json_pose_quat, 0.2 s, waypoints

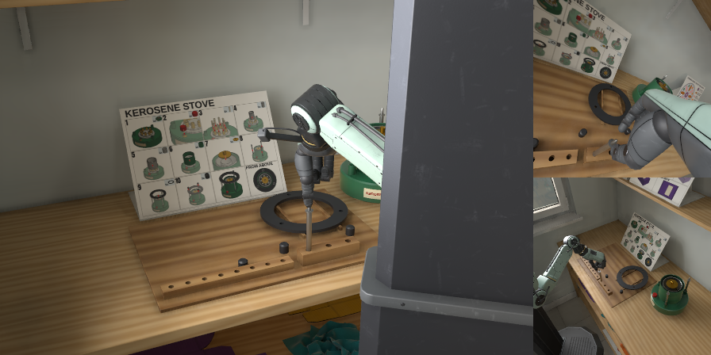R 328 283 178, 0 0 -100, 100 9 0, 14, tips 19 33 148, 21 79 150, 8 53 90, -14 49 80. Base. Camera -787 89 721, 88 23 -41, 24 -97 -2
{"arm": {"position": [0.328, 0.283, 0.178], "rotation": [0.000, 0.675, 0.738, 0.002], "gripper": 0.014, "thumb": [0.019, 0.033, 0.148], "index": [0.021, 0.079, 0.150], "middle": [0.008, 0.053, 0.090], "ring": [-0.014, 0.049, 0.080]}, "base": [0.000, 0.000, 0.000]}

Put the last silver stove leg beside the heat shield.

{"arm": {"position": [0.328, 0.282, 0.159], "rotation": [0.000, 0.675, 0.738, 0.001], "gripper": 0.013}}
